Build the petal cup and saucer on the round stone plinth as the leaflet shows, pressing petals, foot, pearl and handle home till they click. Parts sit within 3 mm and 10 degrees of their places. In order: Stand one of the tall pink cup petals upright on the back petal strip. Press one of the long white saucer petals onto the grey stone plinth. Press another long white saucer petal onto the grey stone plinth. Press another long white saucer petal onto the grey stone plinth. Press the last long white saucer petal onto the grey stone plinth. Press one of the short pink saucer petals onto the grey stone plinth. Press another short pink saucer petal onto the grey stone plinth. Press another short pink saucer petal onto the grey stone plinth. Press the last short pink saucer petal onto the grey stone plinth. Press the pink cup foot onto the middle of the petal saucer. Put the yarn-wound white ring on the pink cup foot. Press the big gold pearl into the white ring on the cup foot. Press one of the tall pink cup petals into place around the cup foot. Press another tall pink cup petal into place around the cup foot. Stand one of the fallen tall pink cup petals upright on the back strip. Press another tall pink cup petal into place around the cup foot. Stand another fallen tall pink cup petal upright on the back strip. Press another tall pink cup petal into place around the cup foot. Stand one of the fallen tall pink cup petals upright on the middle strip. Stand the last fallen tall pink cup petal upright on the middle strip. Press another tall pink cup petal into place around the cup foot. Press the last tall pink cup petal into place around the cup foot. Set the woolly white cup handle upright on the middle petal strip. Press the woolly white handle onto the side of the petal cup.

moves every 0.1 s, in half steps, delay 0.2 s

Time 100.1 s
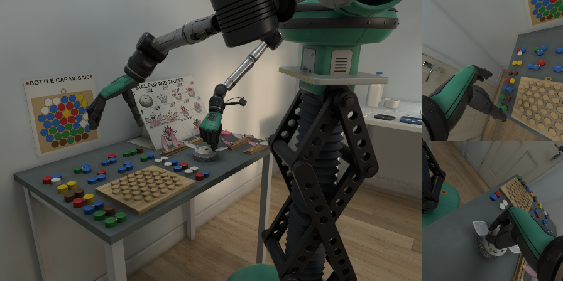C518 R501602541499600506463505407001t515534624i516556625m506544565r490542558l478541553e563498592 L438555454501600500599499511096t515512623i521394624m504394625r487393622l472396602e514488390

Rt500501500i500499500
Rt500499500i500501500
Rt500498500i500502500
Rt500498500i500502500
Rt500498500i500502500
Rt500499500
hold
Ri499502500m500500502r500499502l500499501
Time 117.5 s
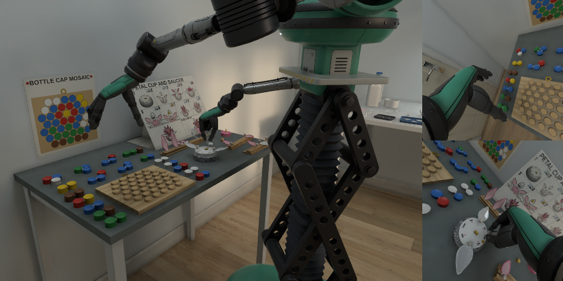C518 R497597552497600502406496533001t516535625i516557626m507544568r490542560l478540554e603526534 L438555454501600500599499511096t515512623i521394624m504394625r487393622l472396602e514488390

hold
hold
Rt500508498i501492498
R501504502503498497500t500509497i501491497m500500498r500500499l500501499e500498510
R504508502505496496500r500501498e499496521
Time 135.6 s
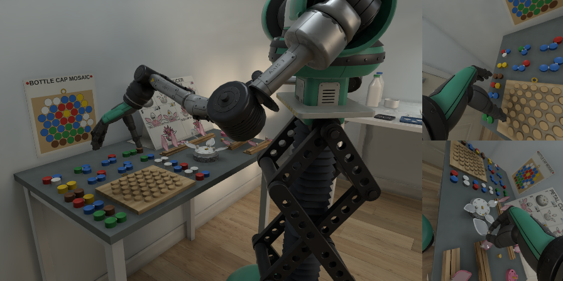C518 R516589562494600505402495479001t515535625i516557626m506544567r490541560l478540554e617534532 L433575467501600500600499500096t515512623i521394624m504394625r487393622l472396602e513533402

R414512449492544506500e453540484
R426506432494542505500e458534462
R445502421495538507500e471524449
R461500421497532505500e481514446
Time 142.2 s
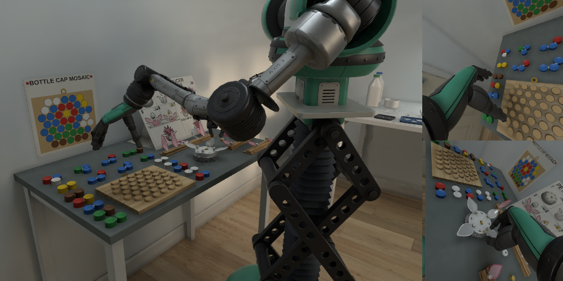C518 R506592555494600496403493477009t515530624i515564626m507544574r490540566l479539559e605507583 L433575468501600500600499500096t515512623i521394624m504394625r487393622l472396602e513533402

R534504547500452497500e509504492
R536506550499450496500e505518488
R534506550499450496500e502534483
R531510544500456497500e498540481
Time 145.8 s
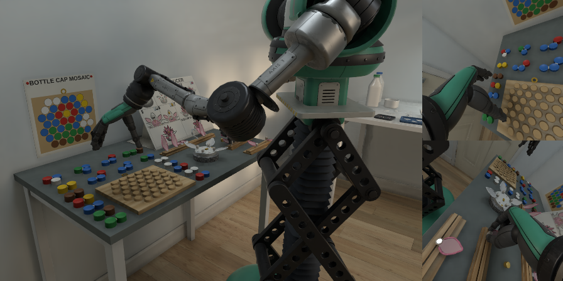C518 R522604572502600495433498426001t515534625i516556627m507544570r490540562l479539556e606523572 L433575467501600500600499500096t515512623i521394624m504394625r487393622l472396602e513533403

R500490500
hold
R500498500
Ri502490497m500500499r500501499l500500499
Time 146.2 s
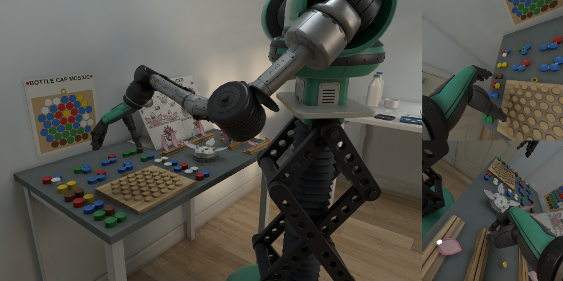C518 R522602572502600495433498426000t515535625i516556627m507544568r490541561l479540555e607522572 L433575467501600500600499500096t515512623i521394624m504394625r487393622l472396602e513533403

hold
R500498500
R499494498
R497488497
R492480494
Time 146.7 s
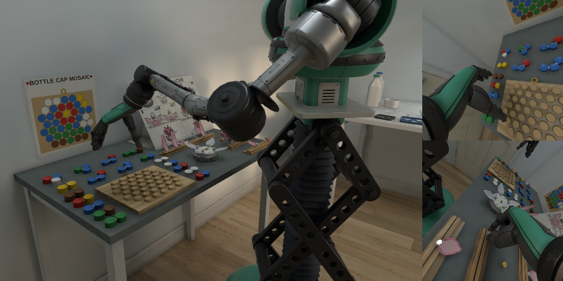C518 R522601572502600494433498426000t515534625i516556627m507544567r490541560l479540554e607522572 L433575467501600500600499500096t515512623i521394624m504394625r487393622l472396602e513533403

R484476490
R472474482501506502500
R461474475501514504500
R450476468502524506500
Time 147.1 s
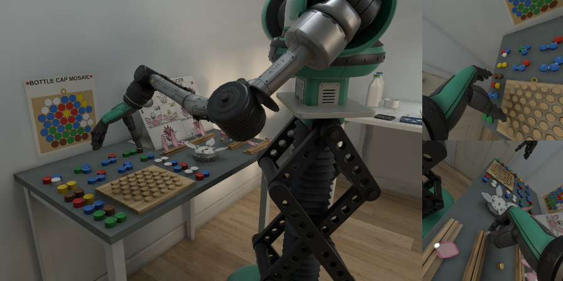C518 R519598571502600495433498426000t515534625i516556627m507544567r490541560l479540554e607521573 L433575467501600500600499500096t515512623i521394624m504394625r487393622l472396602e513533403

R440476462502530506500
R431480454505536506500
R424482449506540508500
R427488449506538508500
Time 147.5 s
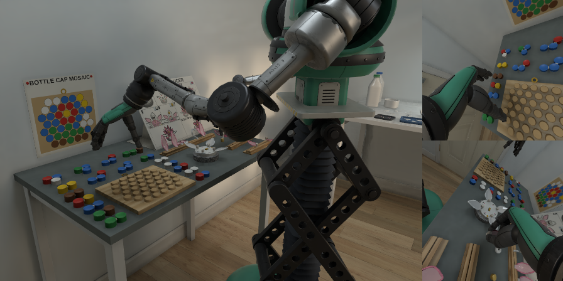C518 R507593563498600497419497442000t515534625i516556627m507544567r490541560l479540554e606524571 L433575467501600500600499500096t515512623i521394624m504394625r487393622l472396602e513533403

R432496455506532508500
R448510465505522506500
R464520475503514503500
R481524487
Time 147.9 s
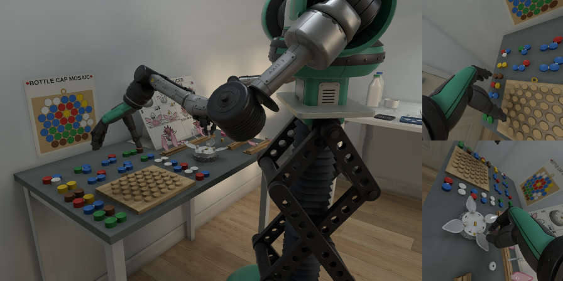C518 R493592554494600502408495461000t515534625i517556627m507544567r490541560l479540554e600534566 L433575467501600500600499500096t515512623i521394624m504394625r487393622l472396602e513533403

R493522495
R500516500
R503510500
hold
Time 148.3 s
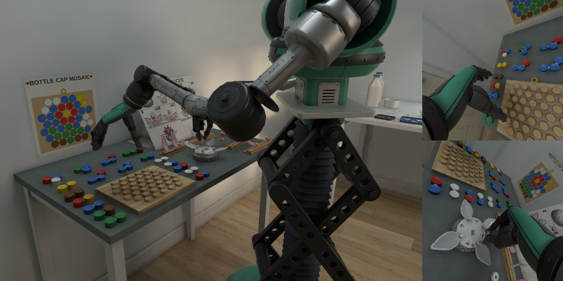C518 R491597552494600503407495464000t515534625i517556627m507544567r490541560l479540554e598537564 L433575467501600500600499500096t515512623i521394624m504394625r487393622l472396602e513533403

R500500500
hold
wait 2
R500502500497498500500t502509498i501489497m500501499r500500499
R498506501493496495500t502510497m500501498l500501499
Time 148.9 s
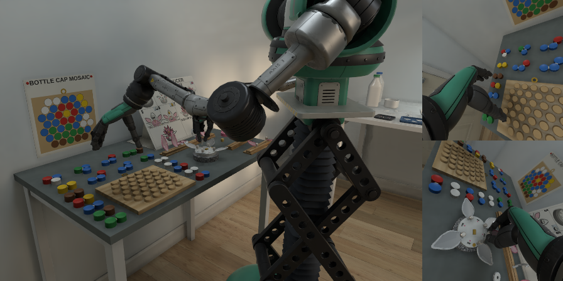C518 R491597552494600503407495464000t515534625i516556627m507544567r490541560l479540554e598537564 L433575467501600500600499500096t515512623i521394624m504394625r487393622l472396602e513533403

R497508503493494495500r500501498
R497508503t502510497m500500498l500501499
R498508501
R500508500499500498500
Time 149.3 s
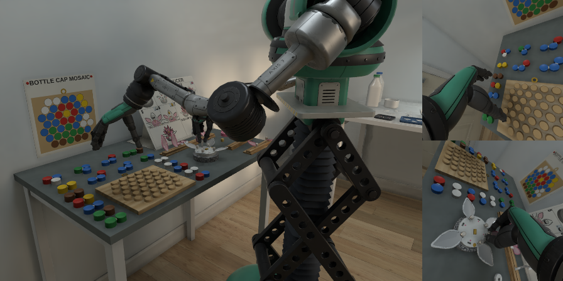C518 R490599553496600499408496461001t515534625i516555627m507545565r490542558l478541553e596536566 L433575467501600500600499500096t515512623i521394624m504394625r487393622l472396602e513533402

R502508499
R500508500
R500510500
R500512500t501508498i501492498
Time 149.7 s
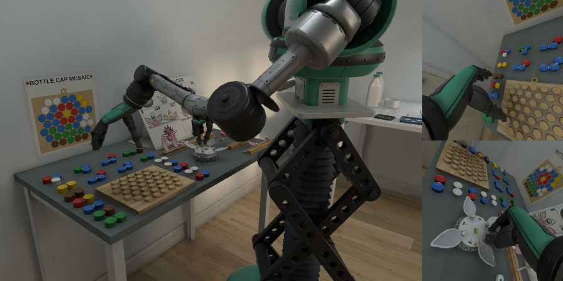C518 R490601552497600499408496461001t516534625i516555627m507544565r490542558l478541553e595537566 L433575467501600500600499500096t515512623i521394624m504394625r487393622l472396602e513533402

R500512500i501493498m500500502r500500501
R500512500l500499501
Rm500500503r500499502
R501498502
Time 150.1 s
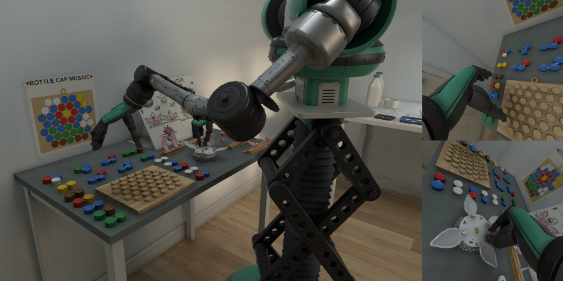C518 R490602552496600499408496461001t516533625i516555626m507544566r490542559l478541553e595537566 L433575467501600500600499500096t515512623i521394624m504394625r487393622l472396602e513533403

R501498502
hold
hold
hold
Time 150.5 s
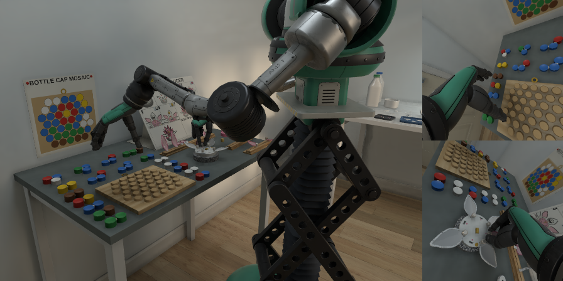C518 R490602552497600498408496461001t516533625i516555626m507544568r490541560l478540554e595537566 L433575467501600500600499500096t515512623i521394624m504394625r487393622l472396602e513533403

hold
Rt500505499i501496499
Rt500501500i500499500
Rt500499500i500501500
Rt500498500i499502500
Rt500498500i499502500
Rt500497500i499504500
Rt500494499i499512499m500500502r500500502l500500502
Ri498515499m500499504l501499504
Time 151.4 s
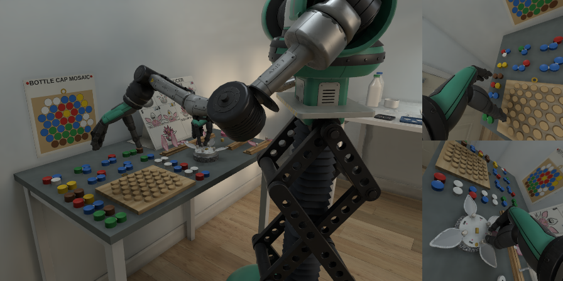C518 R490602552497600499408496461004t516531625i516556627m507544568r490541560l478540554e595537566 L433575467501600500600499500096t515512623i521394624m504394625r487393622l472396602e513533402

Rt499493499i499511498m500499505
Ri500500499r500500502l501499503
Rm500500502l500500502
Rt500494501i500497500m500500501r499500502
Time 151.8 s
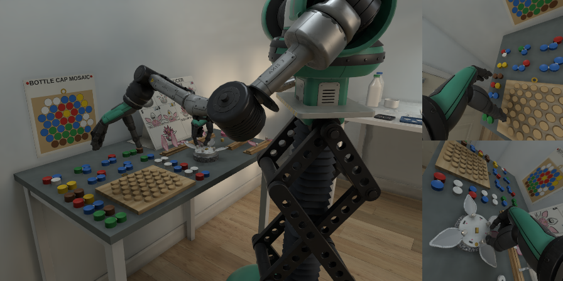C518 R490602553497600499408496461010t515529623i515565625m507543573r490541562l479539558e595537566 L433575467501600500600499500096t515512623i521394624m504394625r487393622l472396602e513533403

Rr499500502l500500501
Rt501495502
R503500500m499500501
Rr500499501
Rt502495501
Rt502495501
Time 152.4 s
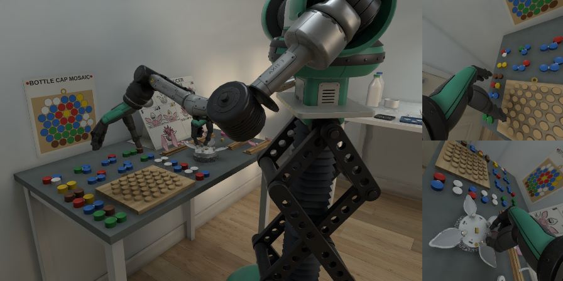C518 R490602553497600499408496461010t514528624i515563625m506543574r490540566l479539559e595537566 L433575467501600500600499500096t515512623i521394624m504394625r487393622l472396602e513533403

hold
hold
Rt502495501
hold
Rt503495501
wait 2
R503494497t501500500
R503486497t501506499i501495499m500500498r500500499l500500499
R506474501t501508498i501494498m500500497r500500497l501500497
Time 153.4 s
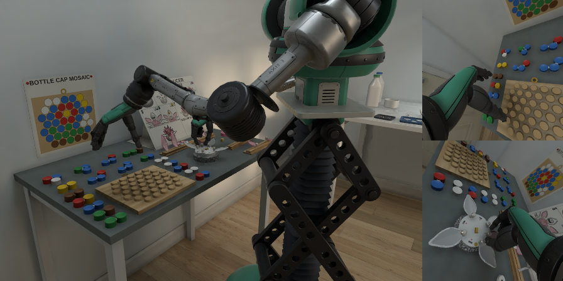C518 R490602553497600499408496461010t515528624i515563625m506543574r490540566l479539559e595537566 L433575467501600500600499500096t515512623i521394624m504394625r487393622l472396602e513533403

R511468504500502500500t500501500i500502500m500500501r500500501l500500501
R522470505500510500500i499505501m500500502l500500501
R532476507500520500500r500500502l500500502
R540480508500534500500
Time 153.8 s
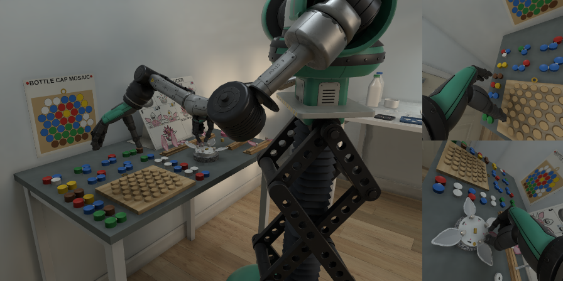C518 R492597553497600499408496462004t515532623i516560624m506543573r490540565l479539558e599535566 L433575467501600500600499500096t515512623i521394624m504394625r487393622l472396602e513533402

R542482510501546502500
R545486510501556502500
R546488511503562500500e549506387
R547490510502564499500e543494405
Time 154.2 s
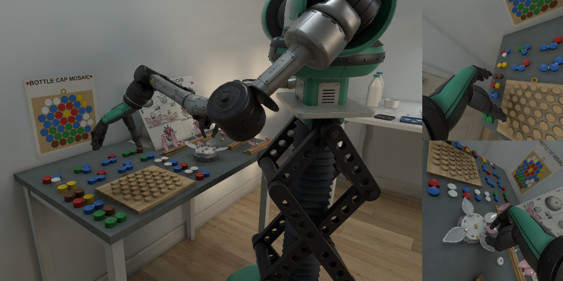C518 R501593556496600500400496493009t515529624i515564625m506543575r490540566l478539560e610535551 L433575467501600500600499500096t515512623i521394624m504394625r487393622l472396602e513533403

R546492511502564499500e536484424
R545494510500564500500e529482432
R543496511502564499500e519488435
R542498510502564499500e513492443
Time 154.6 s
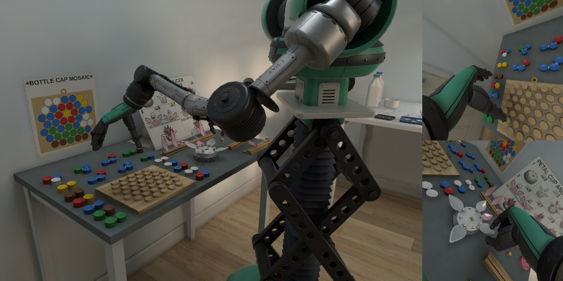C518 R510591558497600503405496532009t515529624i515564625m506543575r490540566l479539560e618532534 L433575467501600500600499500096t515512623i521394624m504394625r487393622l472396602e513533403

R542498510502564499500e507494452
R542498510502564499500e503496466
R542498510500564497500e499500483
R542500510500564497500e496504498
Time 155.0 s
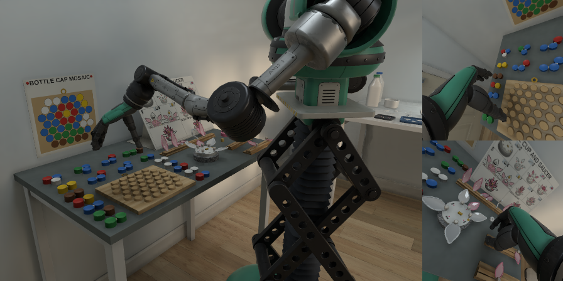C518 R519591560499600504429496570009t515529624i515564625m506543575r490540566l479539560e621531524 L433575467501600500600499500096t515512623i521394624m504394625r487393622l472396602e512533402

R542502510500564497500e492508509
R543504511500566497500e490514519
R543504511499566498500e486516527
R544506513499564498500e484516531
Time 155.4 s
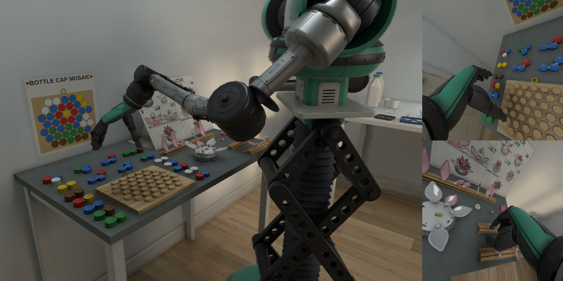C518 R528590562502600505467496594009t515529624i515564625m506543575r490540566l479539560e620532525 L433575467501600500600499500096t515512623i521394624m504394625r487393622l472396602e513533402

R546506511499564496500e482518535
R547508513499564496500e481518537
R547510513499564496500e481516537
R544512513497560497500e484514521
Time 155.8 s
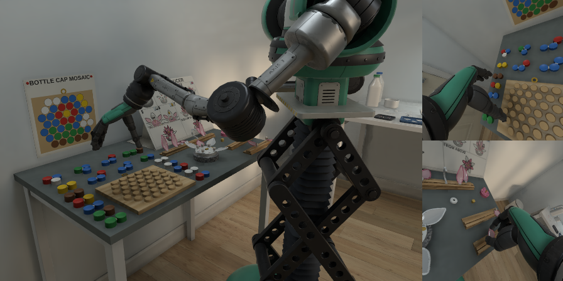C518 R539591565505600503518496598009t515529624i515564625m506543575r490540566l479539560e617534531 L433575467501600500600499500096t515512623i521394624m504394625r487393622l472396602e513533402

R541512513497554497500e485514494
R535512510499544498500
R529514507499534498500
R522516505499522498500
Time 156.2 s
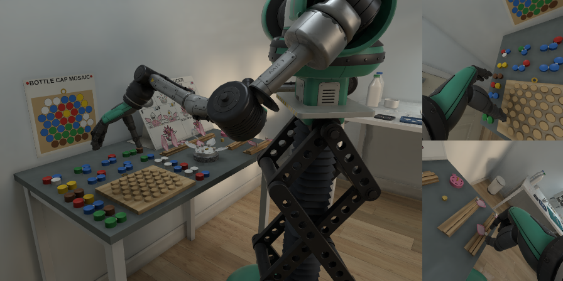C518 R547594568506600500553497585009t515529624i515564625m506543575r490540566l479539560e615537531 L433575467501600500600499500096t515512623i521394624m504394625r487393622l472396602e513533403

R517516504
R508512504502504499500
R504508502
hold
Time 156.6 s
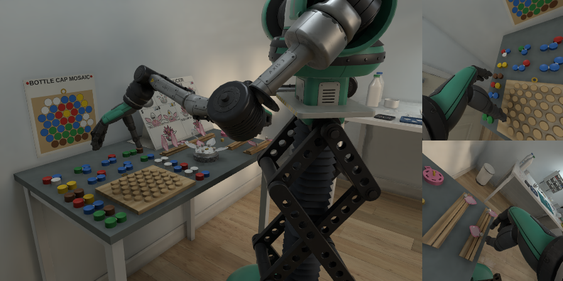C518 R551596568507600499561497579009t515529624i515564625m506543575r490540566l479539560e614537528 L433575467501600500600499500096t515512623i521394624m504394625r487393622l472396602e513533403

R499502498
hold
R500500500
hold
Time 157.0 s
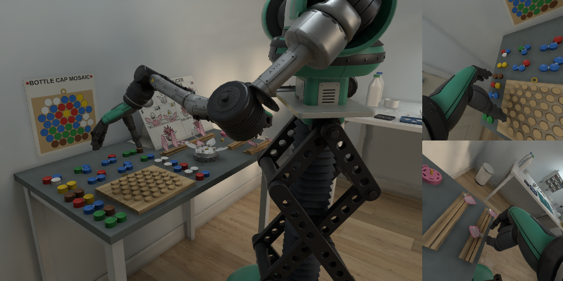C518 R551597568507600500562496579009t515529624i515564625m506543575r490540566l479539560e614538528 L433575467501600500600499500096t515512623i521394624m504394625r487393622l472396602e513533403

hold
R498508501
R497518503498500501500
R497528503e495506507
R498532501e497504518
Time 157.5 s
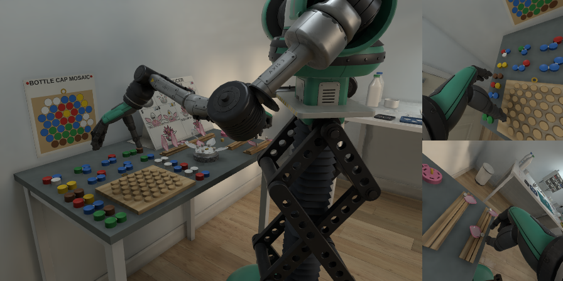C518 R551599569507600499562496579009t515529624i515564625m506543575r490540566l479539560e613538528 L433575467501600500600499500096t515512623i521394624m504394625r487393622l472396602e513533403

R497530500e498502525
R500526500e496500524
R500520500e498498520
R500514500e500498518
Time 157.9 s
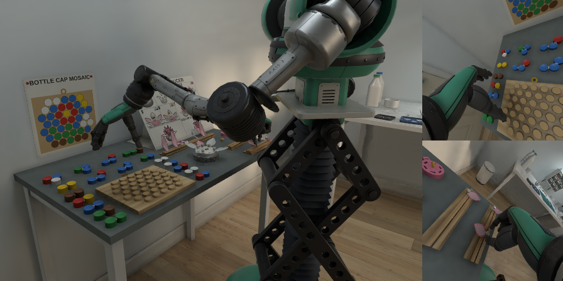C518 R550605569507600499562497579009t515529624i515564625m506543575r490540566l479539560e613538532 L433575467501600500600499500096t515512623i521394624m504394625r487393622l472396602e513533402

R500506500e500498513
hold
hold
Rt500503500i500498500
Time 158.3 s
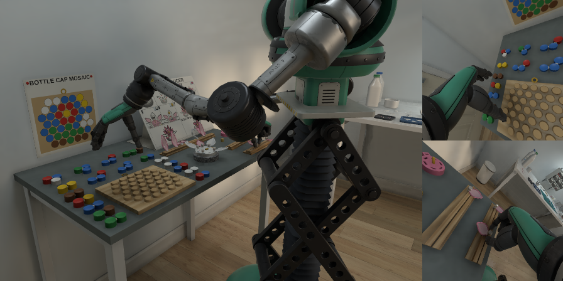C518 R550607569507600499562497579009t515529624i515564625m506543575r490540566l479539560e613538534 L433575467501600500600499500096t515512623i521394624m504394625r487393622l472396602e513533402

Rt500505500i500496500
hold
Rt500504500i500496500
Rt500504500i501496500
Rt500504500i501496500
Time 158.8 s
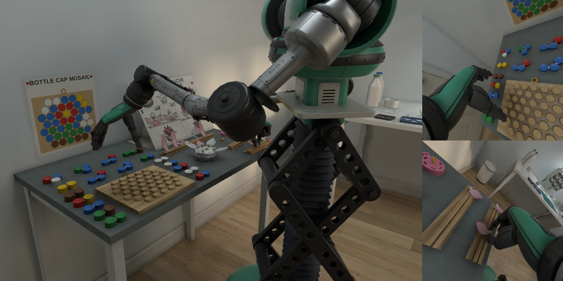C518 R550607569507600499562497579002t515534624i516560625m506543574r490540566l479539560e613538534 L433575467501600500600499500096t515512623i521394624m504394625r487393622l472396602e513533402

Rt500501500i500499500
R500494500t500504498i500495498m500500498r500500498l500500498e502496509
R500486500m500500497r500500497l501500497e504494517
R500480500t501507498i501494498e505492522
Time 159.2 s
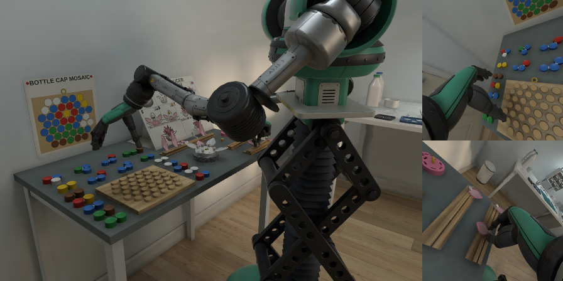C518 R550607569507600499562497579001t515535625i516559626m506543574r490540566l478539559e613538535 L433575467501600500600499500096t515512623i521394624m504394625r487393622l472396602e513533402

R502480499i501495499m500500497r500500497l501501497e505492522
R502484499m500500497e504490520
R500490500499500498500m500500497r500501498e501494520
Re500496513
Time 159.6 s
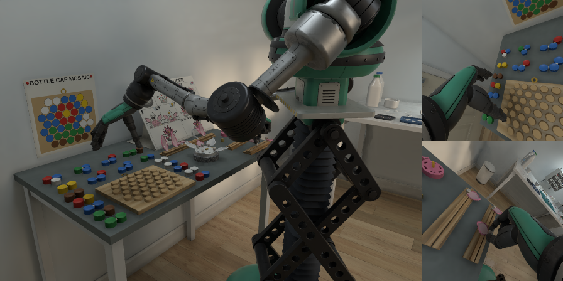C518 R550603569507600499562497579000t515536624i516558626m506544570r490540562l479540555e614536539 L433575467501600500600499500096t515512623i521394624m504394625r487393622l472396602e513533403

Rm500500498r500501498l500501499
hold
hold
R500492500e502496509
R496484498e501496517
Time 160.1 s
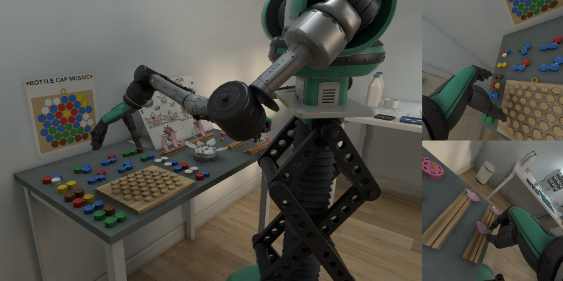C518 R550602569507600499562497579000t515536624i516558626m506544568r490541560l479541554e614536541 L433575467501600500600499500096t515512623i521394624m504394625r487393622l472396602e513533403

R488478495e494502515
R477476491500498500500e486510511
R462474482500488500500e480514517
R450476477500476500500
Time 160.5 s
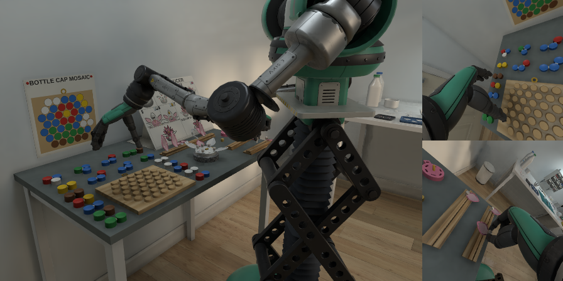C518 R548598568507600499561497579000t515536624i516558626m506544568r490541560l479541554e612536544 L433575467501600500600499500096t515512623i521394624m504394625r487393622l472396602e513533403

R435476471501464502500
R424476464501456502500
R410478457501446502500e444518549
R402482454503438503500e435518553
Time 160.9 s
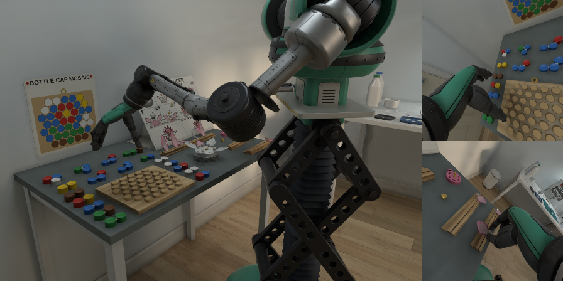C518 R537594563506600501546497589000t515536624i516558626m506544568r490541560l479541554e606540550 L433575467501600500600499500096t515512623i521394624m504394625r487393622l472396602e513533402

R397484453501434504500e433514550
R398488452500434503500e432514540
R397492453500434503500e431510536
R398498452500434503500e433510529
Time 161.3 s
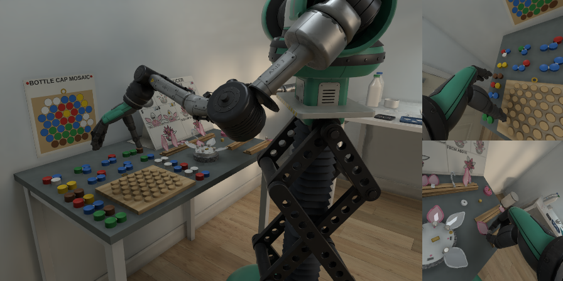C518 R517591554504600504504496600000t515536624i516558626m506544568r490541560l479541554e591543559 L433575467501600500600499500096t515512623i521394624m504394625r487393622l472396602e513533403

R405504457498442504500e440508521
R416510461498452504500e446508513
R432518468498466504500
R450524477498478501500
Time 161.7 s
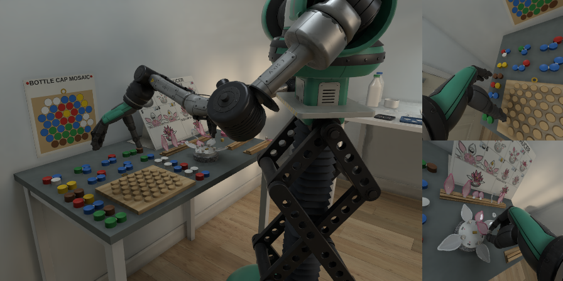C518 R497590545501600506463495593000t515536624i516558626m506544568r490541560l479541554e578545563 L433575467501600500600499500096t515512623i521394624m504394625r487393622l472396602e513533403

R473528486498488501500
R491528495
R500520500
R501510502
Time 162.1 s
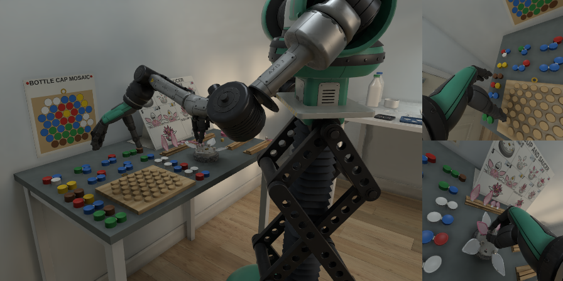C518 R488596541499600505450495586000t515536624i516558626m506544568r490541560l479541554e574547562 L433575467501600500600499500096t515512623i521394624m504394625r487393622l472396602e513533403

hold
hold
R500500500
hold
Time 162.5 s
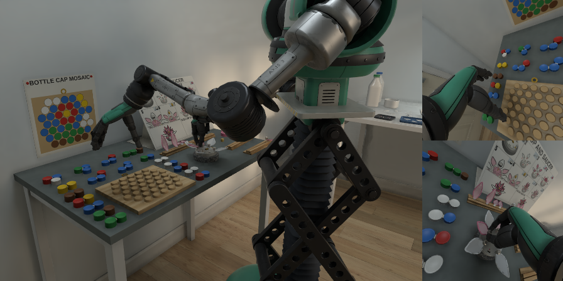C518 R488598541499600505450495586000t515536624i516558626m506544568r490541560l479541554e574547562 L433575467501600500600499500096t515512623i521394624m504394625r487393622l472396602e513533402

hold
R497500500498502501500t501507498i501492497m500500499r500501499l500500499
R494504499500504503500m500501498
R493506501501504504500r500501498
R497508500m500500498l500500499
R500508500
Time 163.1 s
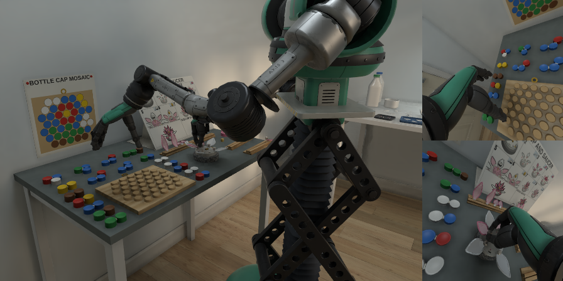C518 R487598541498600505452495587000t516536624i516558625m506544567r490542559l478541553e574547561 L433575467501600500600499500096t515512623i521394624m504394625r487393622l472396602e513533402

R501508502
R500508500
R500510500
R500510500
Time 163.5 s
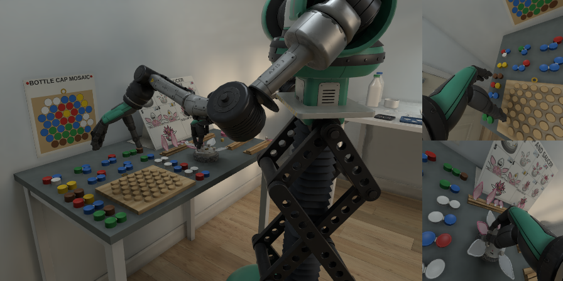C518 R487600541497600505452494588000t516536624i516558625m506544565r490542558l478541553e574547561 L433575467501600500600499500096t515512623i521394624m504394625r487393622l472396602e513533402

R500500500
hold
hold
hold
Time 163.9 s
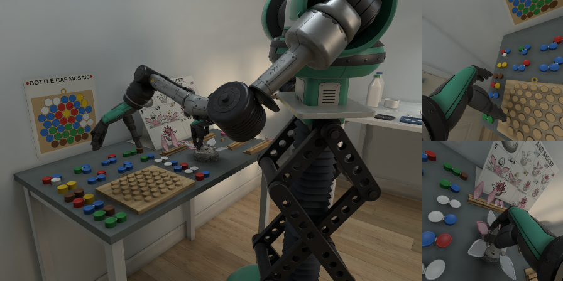C518 R487600541497600505452494587000t516536624i516558625m506544565r490542558l478541553e574548561 L433575467501600500600499500096t515512623i521394624m504394625r487393622l472396602e513533402

hold
hold
R503500500
R503498500
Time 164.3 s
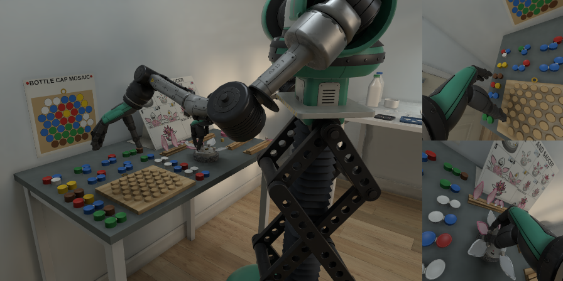C518 R487600541497600505452494587000t516536624i516558625m506544565r490542558l478541553e574548561 L433575467501600500600499500096t515512623i521394624m504394625r487393622l472396602e513533402

R501494502t501506498i501494498
R500492500
R500492500i501494499
Rm500500501r500500501l501500501
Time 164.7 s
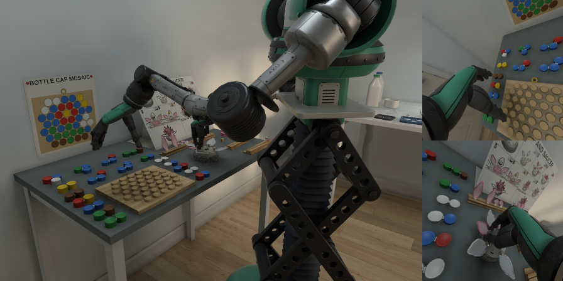C518 R487600541497600505452494587001t516535624i516558625m506544565r490542558l478541553e574547561 L433575467501600500600499500096t515512623i521394624m504394625r487393622l472396602e513533402

R500496500t500506499
R500498500
hold
hold
